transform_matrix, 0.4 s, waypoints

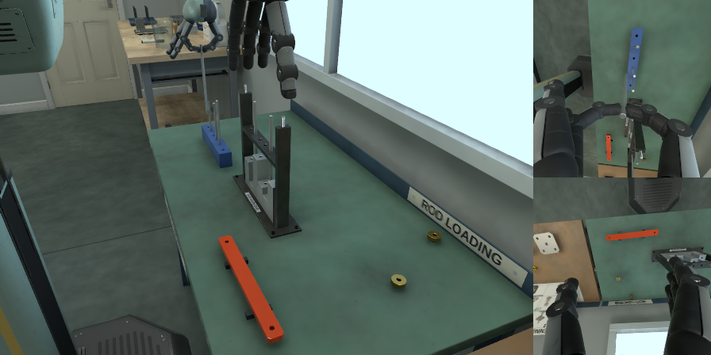R 396 -365 440, 0 0 -100, 0 100 0, 126, tips 0 -75 145, 23 74 147, 0 74 147, -23 74 147. L 447 299 332, -7 0 -100, 100 0 -7, 2, tips 0 12 128, 23 -87 141, 0 -8 130, -23 -84 143. Base. Camera 213 -847 570, 31 81 -49, 93 -36 -1
right matrix: -1.000 0.001 -0.003 0.396 0.001 1.000 -0.001 -0.365 0.003 -0.001 -1.000 0.440; gripper: 0.126; thumb: 0.000 -0.075 0.145; index: 0.023 0.074 0.147; middle: 0.000 0.074 0.147; ring: -0.023 0.074 0.147
left matrix: 0.003 0.998 -0.066 0.447 1.000 -0.003 0.005 0.299 0.005 -0.066 -0.998 0.332; gripper: 0.002; thumb: 0.000 0.012 0.128; index: 0.023 -0.087 0.141; middle: 0.000 -0.008 0.130; ring: -0.023 -0.084 0.143
base: 0.000 0.000 0.000

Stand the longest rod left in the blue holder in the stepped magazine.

right matrix: -1.000 0.001 -0.003 0.395 0.001 1.000 0.000 -0.365 0.003 0.000 -1.000 0.440
left matrix: 0.003 0.998 -0.067 0.450 1.000 -0.003 -0.002 0.153 -0.002 -0.067 -0.998 0.355; gripper: 0.000; thumb: 0.000 -0.004 0.117; index: 0.023 -0.087 0.142; middle: 0.000 0.017 0.111; ring: -0.023 -0.089 0.140
